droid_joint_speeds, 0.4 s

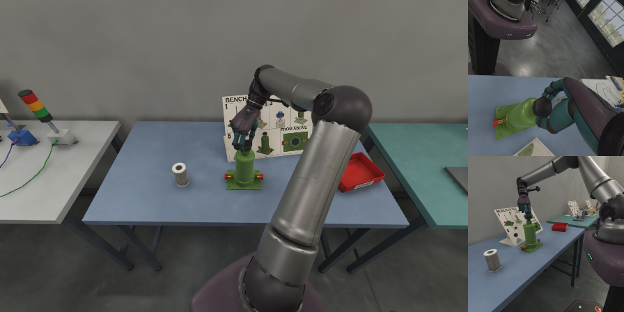R joints 56 45 45 72 -1 97 -126, 476 -178 223, 0 0 -100, -37 93 0, 42, tips 15 18 124, 24 75 125, 6 75 125, -10 43 56, -22 42 51. Torso joints 717. Base. Camera 14 115 742, 60 -32 -73, -47 -88 0

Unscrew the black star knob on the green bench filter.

[0.00, 0.00, 0.00, -0.01, 0.00, 0.01, 0.00, 0.37, -0.005, -0.077, 0.006, 0.001, 0.051, 0.003, 0.001, 0.048, 0.006, 0.001, -0.004, 0.004, -0.001, -0.003, 0.005, 0.000, 0.000, 0.000, 0.000]
